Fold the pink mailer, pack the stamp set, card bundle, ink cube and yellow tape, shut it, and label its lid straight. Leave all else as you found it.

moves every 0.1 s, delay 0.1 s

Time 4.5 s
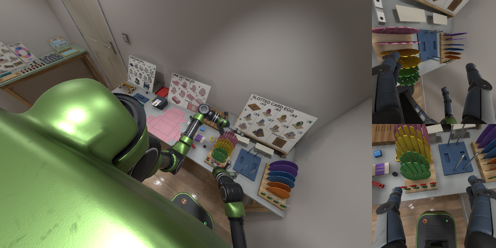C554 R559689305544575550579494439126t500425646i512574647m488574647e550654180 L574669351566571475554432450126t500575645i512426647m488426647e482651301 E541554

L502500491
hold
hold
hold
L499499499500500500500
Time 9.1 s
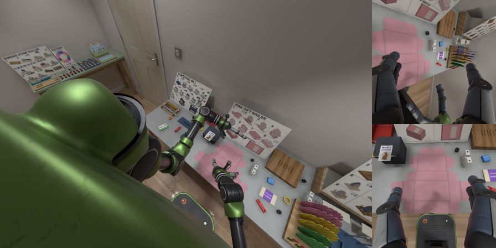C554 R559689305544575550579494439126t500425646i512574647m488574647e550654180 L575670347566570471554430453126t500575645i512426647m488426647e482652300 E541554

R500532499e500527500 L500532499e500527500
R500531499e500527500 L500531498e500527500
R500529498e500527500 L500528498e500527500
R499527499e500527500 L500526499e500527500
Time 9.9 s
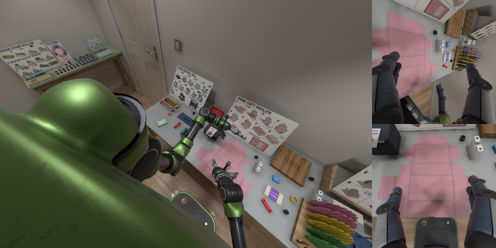C554 R559691305545575550579494439126t500425646i512574647m488574647e550654180 L575671347566570471554430454126t500575645i512426647m488426647e482652299 E541554

R500520499e500528501 L500520499e501527501
R499513499e500520501 L500512499e501519501
hold
hold
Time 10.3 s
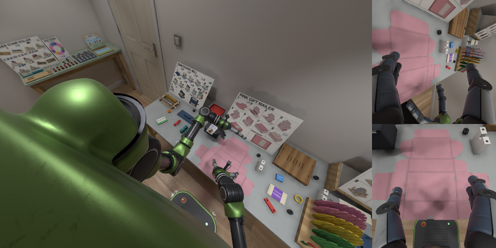C554 R559689304544575550579494439126t500425646i512574647m488574647e550654180 L575670347566570471554430454126t500575645i512426647m488426647e482652299 E541554

hold
E499500
E486503
E459510
E425519
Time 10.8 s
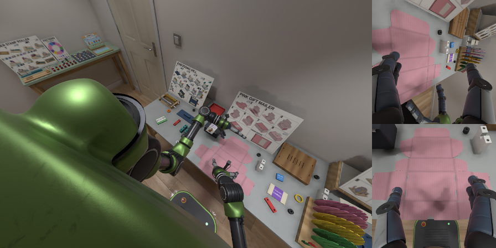C554 R558689305544575550580494440126t500425646i512574647m488574647e551654180 L574669348566570471554430454126t500575645i512426647m488426647e482652299 E541554

E396526
E381530
E384529
E406523
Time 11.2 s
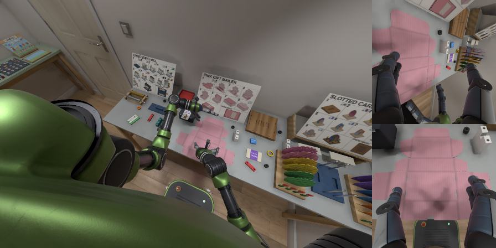C559 R526687322523575563596494473126t500425646i512574647m488574647e565652204 L526667368572570497567430477126t500575645i512426647m488426647e458650289 E519559

E440515
hold
hold
hold
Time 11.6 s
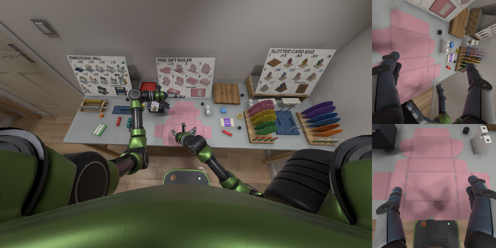C564 R496686328501575567600494505126t500425646i512574647m488574647e571650227 L481666370569570520571430500126t500575645i512426647m488426647e441648274 E501564

hold
hold
hold
R496525502507501500500t500503500i500497500m500497500 L498500501t500496500i500504500m500504500
R492548503513501500500t500506502i500495501m500496501 L497501503t500493503i500505502m500505502
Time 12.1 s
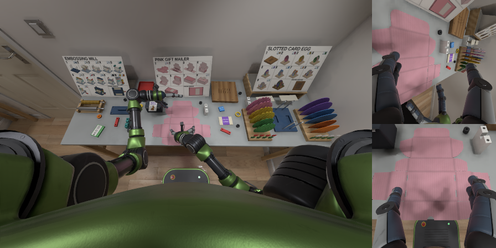C564 R495686328501574567600494506126t500425646i512574647m488574647e571650228 L479666370569570521571430501126t500575645i512426647m488426647e441648273 E500564

R492559501516501500500t500502500i500498500m500498500 L495503506t500497500i500503500m500503500
R494553498513500501500t500506502i500496502m500495502 L494504507500501500500t500493499i500508499m500508499
R497538498508499501500t500499499i500501499m500501499 L494505507t500495500i500502500m500502500
R499525497t500504501i500496501m500497501 L495507505t500486503i500511502m500511502
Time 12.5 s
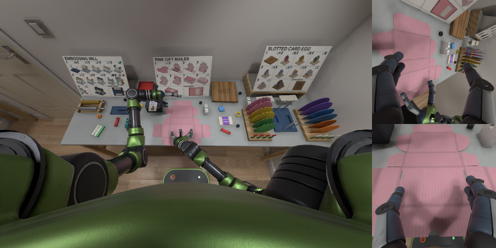C564 R492703329502564577600493503121t500431647i512569648m488569648e572650230 L477667372569569521571430500115t500567646i512435647m488435647e440648275 E500564

R503512489t500509503i500492502m500493502 L498513502t500497499i500504499m500504499
R508508477500500499500t500497499i500502499m500502499 L500521500i500502499m500502499
R513509465t500495498 L502529500t500502498i500500499m500500499
R516509457 L503534500t500490501i500508501m500508501
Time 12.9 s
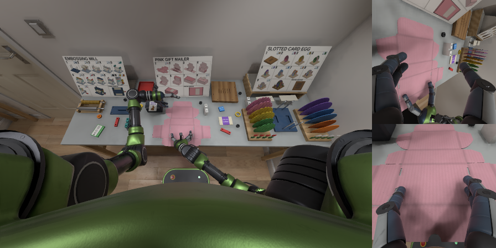C564 R493705326500561580600494504120t500431647i512567648m488570647e574650229 L476672374569569521571429500106t500562646i512439647m488439647e440647277 E500564

R516509457t500496498 L504532499500500500500t500499500i500499500m500499500
R514508461 L504526498t500502499i500498499m500498499
R511507472 L503516498
hold
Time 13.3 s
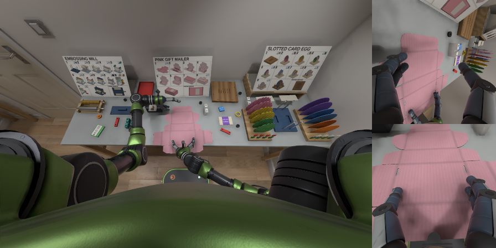C564 R496705313500560580600494505126t500426645i512570647m488571646e584647227 L477682374569569520571429500103t500560646i512440647m488440647e440647277 E500564

R505507492 Lt500501500
Rt500501500
Rt500502501
Rt500502501
Rt500503501m500499500
Rt500503501
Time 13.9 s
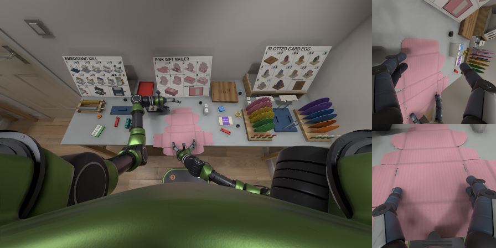C564 R497705311500561580600494505126t500426644i512570647m488572646e587646228 L478683373569569521571429500106t500562645i512439646m488439646e440647277 E500564

Rm500498501 L499498499
Rt500503502
Rt500504502m500497501
Rm500497501
hold
Rt500505501m500496501
Rt500505502
R504507497498502499500m500495502 L501501499
R505507496498504499500t500506502 L502504498
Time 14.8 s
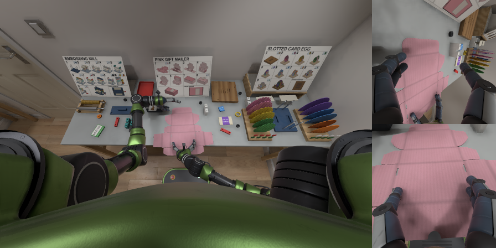C564 R497705311500561580600494505126t500427645i512570647m488573646e587646228 L477683373569569521571429500106t500562645i512439646m488439646e440647277 E500564

R505506494498506498500 L502507498
R506506493499507499500m500494502 L503510498
R506506489499506499500t500507502 L504511498
R506506483m500494502 L504510497
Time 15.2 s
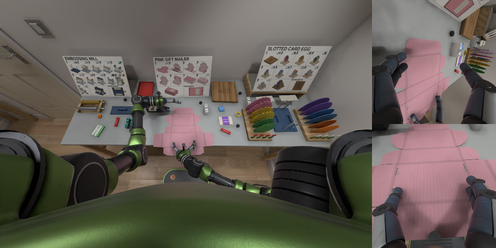C564 R497705310503561579600494501126t500427645i512570647m488572646e587646229 L478685373569569521571429500106t500562645i512439646m488439646e440647277 E500564

R505505480m500494502 L504509496
R504505479t500506502 L503510495
R503505483498501498500t500505502 L504512495
Rt500504502m500497501 L506516495
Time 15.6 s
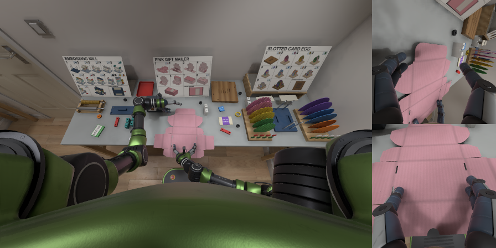C564 R498705305505561579600495498123t500429646i512570647m488569647e590645232 L479689372569569521571429500106t500562645i512439646m488439646e440647277 E500564

Rm500502499 L512515496
R501500498t500500501m500504499 L522510497
Rt500499500 L529504498
L531501499
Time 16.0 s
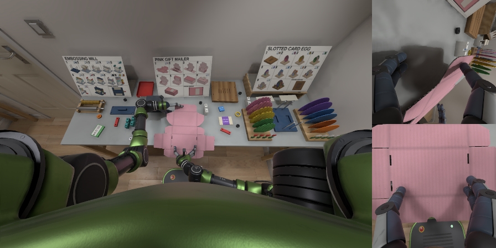C564 R498706303506562578600494498120t500432647i512570647m488568647e591645234 L483693371569569521571429500106t500562645i512439646m488439646e441647276 E500564

Rt500499499 L524500500
Rt500498499 L514500500
hold
Rt500498499
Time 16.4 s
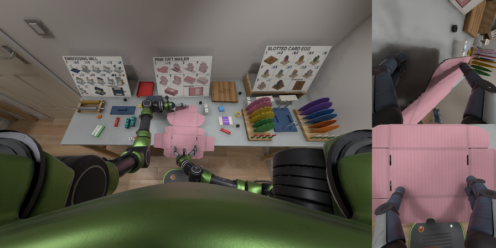C564 R498706302506562578600493497123t500430646i512570647m488570647e591645234 L491694371569570520571430500106t500562645i512439646m488439646e443648276 E500564

hold
Rt500498499
R500500500500500500500
L500499499
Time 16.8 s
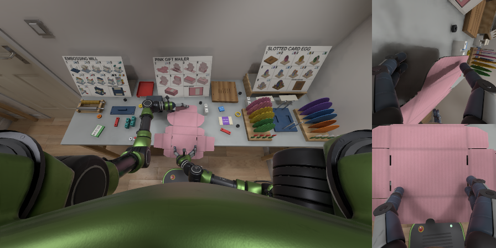C564 R499706302507562578600493497124t500429646i512570647m488570647e591645234 L491694371569569521571429500106t500562645i512439646m488439646e444648276 E500564

hold
L501499499
R499501502500499500500 L502499500
R498501506501499500500 L504498502500501500500
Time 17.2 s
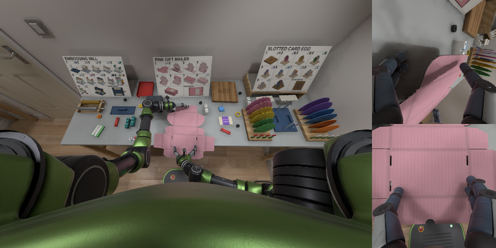C564 R498706303506562578600493498125t500428645i512570647m488570647e591645234 L491694371569569521571429500106t500562645i512439646m488439646e444648276 E500564

R497501512501498500500 L505496504500502500500
R496502518501498500500 L506494506
R498502526500498499500t500501501 L504492509
R499503532 L502490513
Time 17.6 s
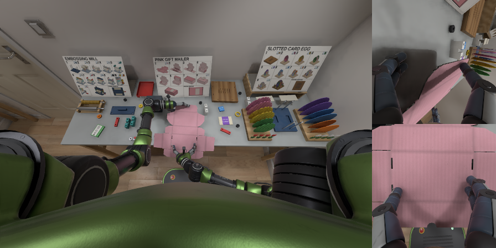C564 R497706306503562579600494501126t500425644i512570647m488572647e590646232 L493692373569569519571429499106t500562645i512439646m488439646e444647278 E500564

R501504535t500504502 L500488516
R501505533t500507503m500495501 L499489517
R502504522t500508503m500493502 L499493511
R502504512500501498500t500508503 L500496505500500500500m500502501
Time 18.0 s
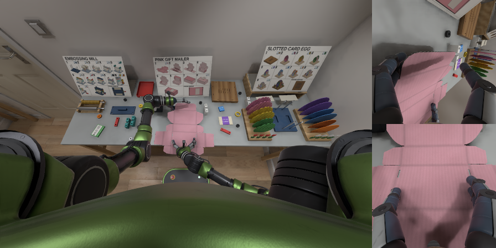C564 R497706316502562579600495501126t500424644i512570647m488576645e584647227 L493689378569569519571429498106t500562645i512439646m488437646e444645282 E500564

Rt500509503m500491503 L500498500m500503501
Rt500510504m500489504
Rt500510504m500488504
Rt500510504m500487504 Lm500503501
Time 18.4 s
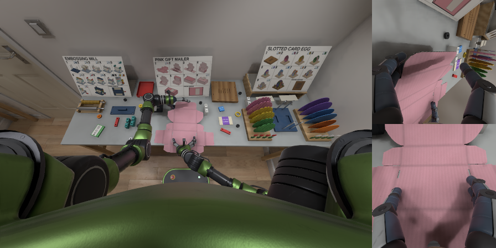C564 R497706318502562579600495501126t500425644i512570647m488576644e582647227 L493688379569569519571430498106t500562645i512439646m488438646e444645284 E500564

R501505501502501497500t500511504m500486505 L502489499500500500500
R501505500505501497500m500485505 L504468500500501500500
R501506499508501497500t500511503m500484505 L505450493500502500500
R501506498510500497500t500512503m500483505 L502443482
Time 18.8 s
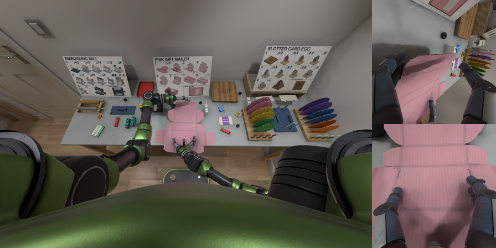C564 R497706318503559580600495500126t500426645i512570647m488576645e582647227 L494683379570569519571430498105t500562645i512439646m488439647e444645284 E500564

R501506498509500497500m500482505 L499445468
Rm500481506 L498448459
Rm500480506 L499452452
Rm500479506 L499457447m500502500
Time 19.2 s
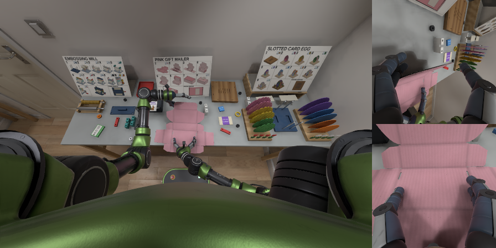C564 R497706318504552586600495499126t500429646i512570647m488575645e583647229 L494665369569570518571430497105t500562645i512439646m488439647e444648276 E500564

Rm500478506 L499465442
Rt500508503 L497474438
R500505499m500477506 L496484435
Rt500508503m500476506 L495492432
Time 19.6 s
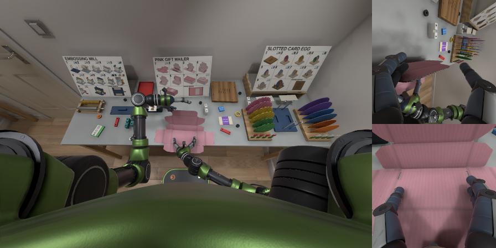C564 R497706318504551586600495499126t500429646i512570647m488575645e583647229 L493654350569570518571430497105t500562645i512439646m488441647e444652260 E500564

Rm500475506 L495499431
L496507432m500499500
Rt500508502m500474505 L496515435
Rm500473505 L496523437
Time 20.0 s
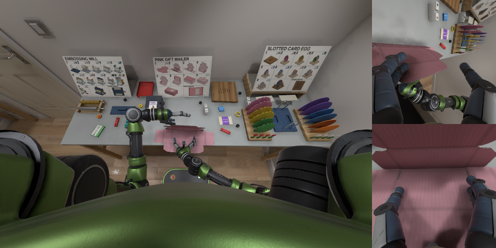C564 R497706318504551586600495499126t500429646i512570647m488574645e583647229 L492654328569570518571430497105t500562645i512439646m488441647e445653239 E500564

Rt500507502m500473505 L496522449m500499500
Rm500474505 L498515468
L499501497
L501485526
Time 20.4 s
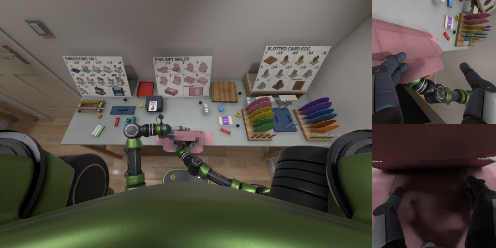C564 R497706318504551586600494499124t500429646i512570647m488570647e583647230 L491660313570569518571430497105t500562645i512439646m488440647e447650220 E500564

L503476549
Rm500478504 L505474563
Rt500506502m500479504 L506481569
Rm500480504 L505491570
